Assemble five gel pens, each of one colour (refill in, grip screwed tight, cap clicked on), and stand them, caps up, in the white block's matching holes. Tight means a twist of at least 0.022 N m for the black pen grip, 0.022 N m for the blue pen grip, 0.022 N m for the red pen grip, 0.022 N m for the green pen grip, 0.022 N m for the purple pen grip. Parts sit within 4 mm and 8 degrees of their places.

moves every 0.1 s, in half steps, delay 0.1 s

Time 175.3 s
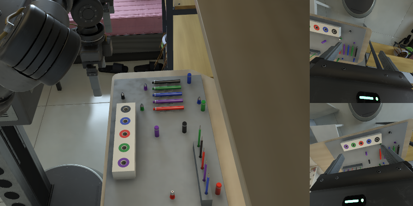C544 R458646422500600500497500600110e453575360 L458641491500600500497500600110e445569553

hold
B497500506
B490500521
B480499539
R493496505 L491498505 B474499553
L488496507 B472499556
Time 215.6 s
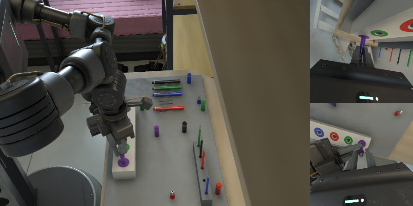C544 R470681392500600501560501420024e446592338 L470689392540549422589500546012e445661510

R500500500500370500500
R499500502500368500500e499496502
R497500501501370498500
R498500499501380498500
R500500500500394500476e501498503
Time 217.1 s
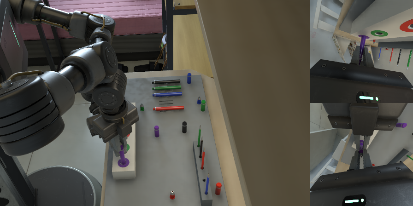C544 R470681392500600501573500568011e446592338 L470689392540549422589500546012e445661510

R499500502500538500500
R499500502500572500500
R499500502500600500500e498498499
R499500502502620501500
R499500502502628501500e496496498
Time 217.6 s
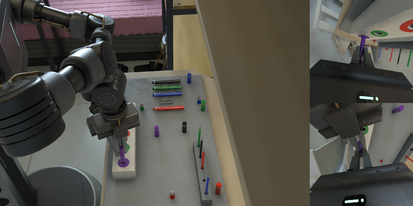C544 R470681392500600501595500532011e447592338 L470689392540548422589500546012e445661510

R500500500501630503500
R500500500499632502500
R499500502499634502500e500500500
R499498502500632500500
R500498500500630500500
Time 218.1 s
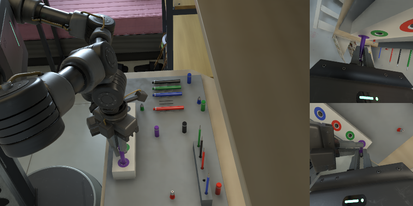C544 R470681392500600501571501430011e446592338 L470689392540549422589500546012e445661510

R500500500500630500500e500498500
R500500500501632503500
R500498500499632502500
R500500500499632502500e501498503
R500500500500630500500
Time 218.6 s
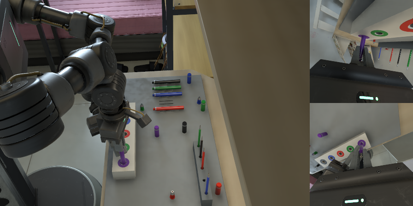C544 R470681392500600501469501405011e446592338 L470689392540549422589500546012e445661510

R500498500500630500500e499496502
R500498500500630500500
R500500500499632502500e501496503
R500500500499632502500
R500498500499632502500e500496500
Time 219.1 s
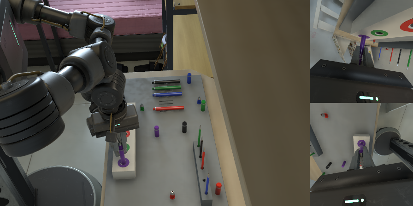C544 R470681392501600501401501484011e447592338 L470689392540549422589500545012e445661510

R500498500500632500500
R499500502500624500500e500498500
R499500502502606501500
R500500500502576501500
R500500500500544500500
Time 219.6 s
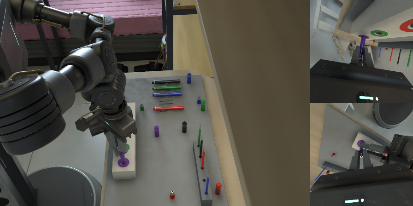C544 R470681392500600500436500577011e447592339 L470689392540548422589500545012e445661510

R500500500500520500500
hold
R500500500500502500500
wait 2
R500500500500500500515 L500500500500500500516
hold
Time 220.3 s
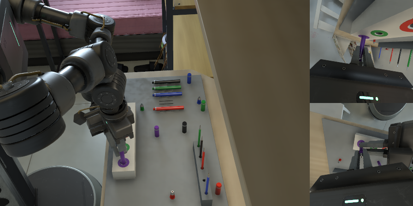C544 R470681392500600500453500588011e447592338 L470689392540549422589500545012e445661510

hold
hold
hold
hold
R499496502 L499500506502502501500
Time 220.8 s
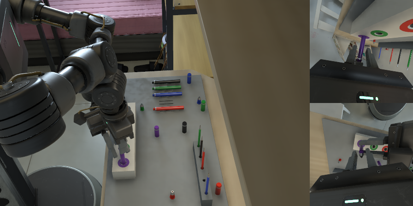C544 R470681392500600500453500588026e447592338 L470689392540549422589500545028e445661510

R499488502500498500500 L498500517507510504500
R509490504500488500500e500488509 L497504538518524504500
R522500511500470500500 L496508567531542509500
R539524524500446500500 L496514598547558510494
R557552537500424500500e558536544 L498516622558572509500
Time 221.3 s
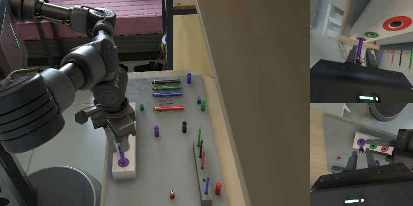C544 R472680393500600501446500584026e447591340 L469690399527558423595498531028e447655515

R569568554500408500506 L503514633565578503500
R575566573501400498500e576544580 L510512639566580497500
R569548590501400498500e570536593 L517508638563578489500
R558528604501400498500 L527506640562580479500
R541512603502412496500 L536502638559580471500e473396442
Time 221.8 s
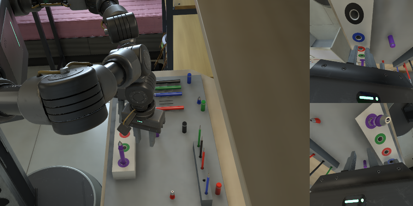C544 R488693407499600500403499525032e463599356 L471694430489590459595497468022e448625512

R525504588502430496500 L545502634554580462500
R513500560501452498500 L555502632549580455500
R505498531501476498500 L563502625541580449500
R501500512501492498500 L568500619534578445500
R500500504500498500500 L569498608526574444500
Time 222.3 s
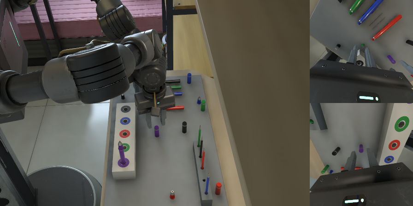C544 R494695425500600501404500472032e470600374 L483695462510600503552497415022e443606508

L561498588519564449500
L549498564511550461500
L530498539505532476500e495488547
L514498516502514487500
hold
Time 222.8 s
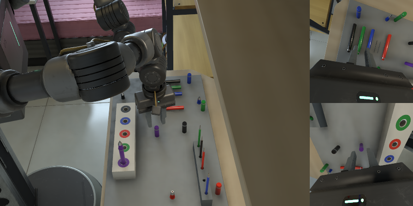C544 R494695426500600500404500471032e470600374 L496695481547588502505500400022e442599526

hold
hold
hold
R500508500 L499510502
R501516498 L500522500
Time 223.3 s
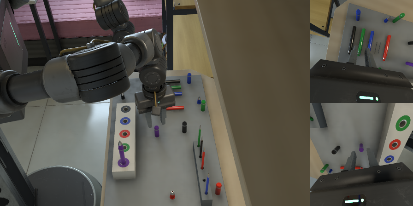C544 R494695426500600501404500472032e470600374 L497695482549587502504500400022e442599526

R499530497 L500542500
R501540498 L500552500
R501538498 L499550502
R500528500498498499468 L500536500500498500478
R499514502 L500520500
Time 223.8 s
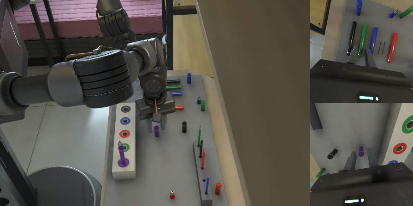C544 R494702425500600500404500472032e472605374 L497704482549587502504500400022e444606526

R497506501501500498500 L498508499
hold
hold
hold
hold
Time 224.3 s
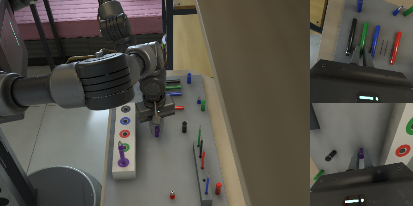C544 R494704425501600500404501471014e473606374 L497707482549587502505500400011e445608525

hold
R498494499500498500500 L500496500499500502500
R497486496500492500500 L497486501500496504500e499498506
R489470486500478500500 L496466500498486513500e498494504
R479454474500460500500 L491446496496472522500e495484491
R469436458500438500500e470464447 L485432481492454534500e491474464
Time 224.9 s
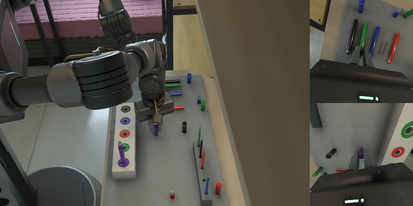C544 R493700424501600500407501462014e472604373 L496703482543590504511499401011e445607526

R462426446500422500500e460462436 L472428462487442545500e492476440
R456422436500412500500 L461434434480432550500e491484424
R452424434499408502500 L454442413472428551500e493496423
R451428433497408501500 L451452400468428547500e493502437
R449432432497408501500e434458431 L453456396461430543500e498508468
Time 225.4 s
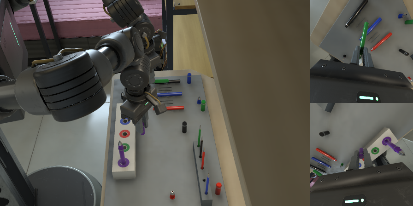C544 R483682410501600501453501412014e461594357 L488687468504600501560498420011e443603513

R447438431499410502500e430466430 L456462391455430536500
R449442432499414502500e431476432 L458466387450428533500
R457456443499430502500e443488443 L461472385447428525500
R468470457499448502500 L466476385446428520500
R481484475499468502500 L471478383441428511500
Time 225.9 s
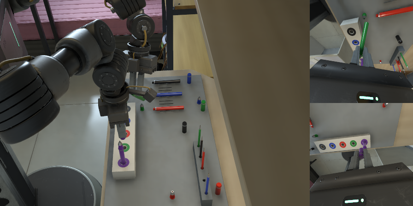C544 R471669394500600501519501402014e445587341 L477679441488591460595498469011e446611516

L474482385439428506500
R498498499 L475488387439428497500
L477492393442430491500e500622509
L478496409450440489500e495606487
L482498429459452489500e493584474
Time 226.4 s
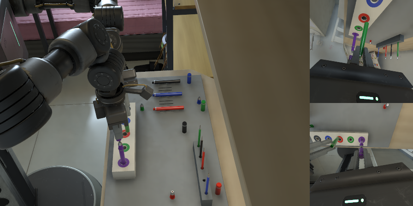C544 R470667392499600501529501404014e442587338 L471676414522562425596499527011e449638527

L487500458475468492500e495556479
L495498482487484496500
L498498495495494497500
hold
hold
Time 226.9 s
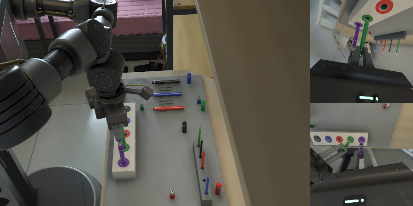C544 R470667392499600501528501404014e442587338 L469676406539549422589500545011e448651523

hold
hold
hold
R500504500 L499502502
R500508500499500497500 L499506502
R500520500 L499512502502500501500
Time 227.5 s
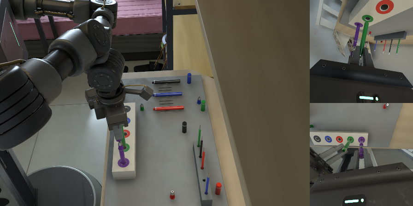C544 R470668392499600501528501404014e442587338 L469676406540549422589500545011e448651523

R502530501 L500520500
R502536501 L500530500
R502538501 L500538500
R500530500 L500538500
R500522500 L499536502
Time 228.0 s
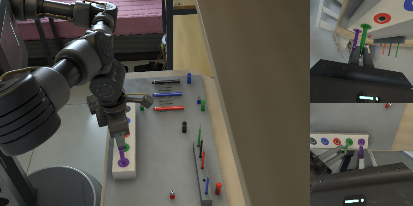C544 R470676392500600500528500404014e445590338 L469683406539550423589500545011e447655523

R500514500 L499526502
R498514499 L499516502
L502508501
hold
L503502499
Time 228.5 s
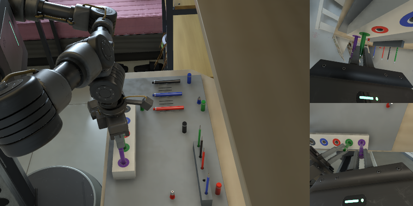C544 R470677392501600500528500404014e446592338 L469687406539549422589500545011e446660524

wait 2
R501510498 L503502499500500500515
R501508498499500502516
R503504499499498502500
R511502501500494500500
R531492509500482500500e509488518
R556490517500468500500e521486535
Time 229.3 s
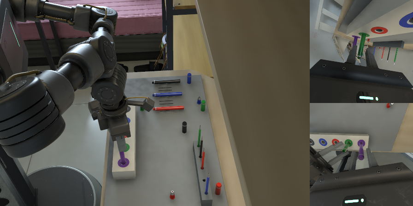C544 R471678392500600500530500405030e446592338 L469688406539549422589500545026e446660524

R591490527500450500500e536486554
R620490533500436500492e547488572
R634490535500428500500e552488588
R639490535501426498500e553490600
R636488536499426497500e553500604
